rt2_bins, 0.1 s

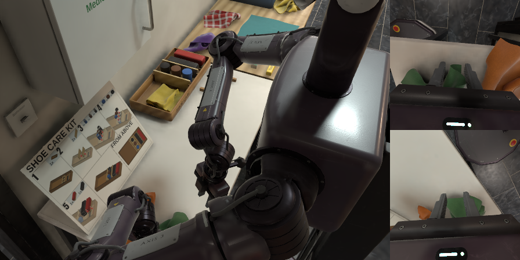R 270 -21 862, 14 9 -99, -81 58 -6, 33. L 370 165 778, -1 1 -100, 100 -1 -1, 38. Base. Camera 78 494 1781, 27 -61 -74, -91 -41 0

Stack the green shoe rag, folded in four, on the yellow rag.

0 128 128 128 128 128 128 178 128 128 128 128 128 128 176 128 128 128
